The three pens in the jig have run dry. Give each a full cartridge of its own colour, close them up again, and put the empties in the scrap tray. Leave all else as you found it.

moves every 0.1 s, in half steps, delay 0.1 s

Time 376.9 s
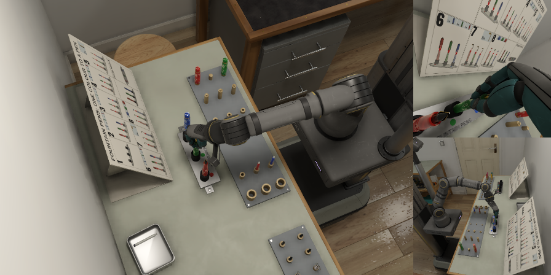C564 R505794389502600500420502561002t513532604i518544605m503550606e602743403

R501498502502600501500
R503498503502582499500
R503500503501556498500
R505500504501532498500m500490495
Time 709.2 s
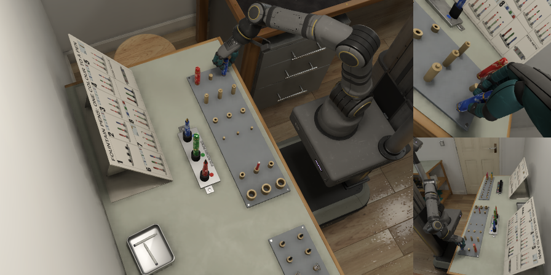C564 R527807467501600501408501462012t513526604i518550605m503551605e606733432

hold
hold
R499494502i500494498
R499488502
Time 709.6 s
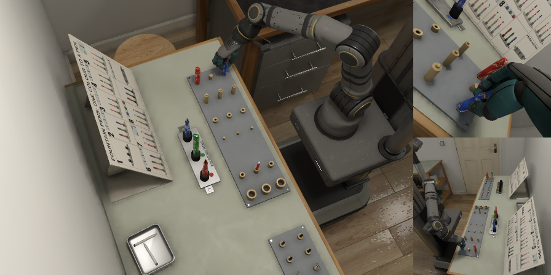C564 R527807467501600501408501462011t513527604i517550605m503551605e606733432

R499480502
R498470499
R495454494
R491436487
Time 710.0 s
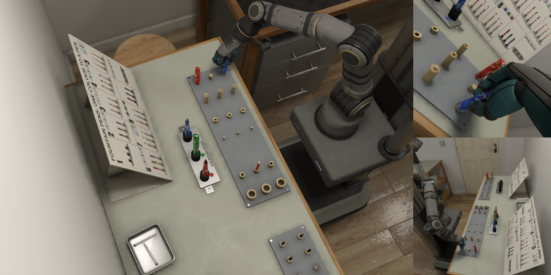C564 R527804467501600501408501462011t513527604i518550605m503551605e607733433

R482428469
R474426454
R468430442
R465432437
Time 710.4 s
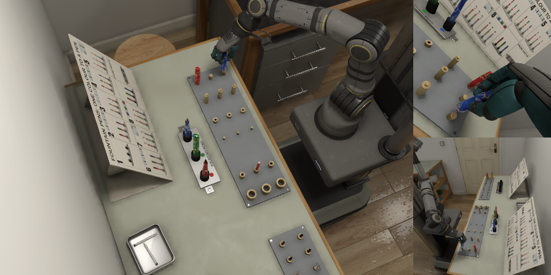C564 R525794463501600501408501462011t513527604i518550605m503551605e613732436

R467436431
R467442429
R471448422
R473456417
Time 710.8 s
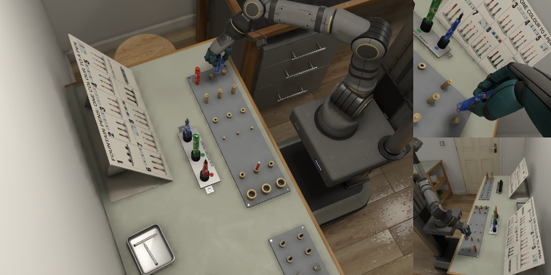C564 R520784453501600502408501462011t513527604i518550605m503551605e615732437

R474462413
R474464413
R475468411
R477470409
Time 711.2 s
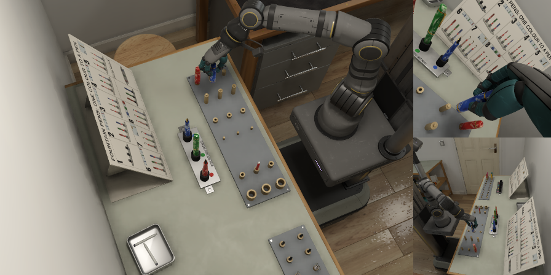C564 R516777440501600502408502462010t513527604i518550605m503551605e615732436

R477470409t499509497
R479468412
R474468413
R469472417
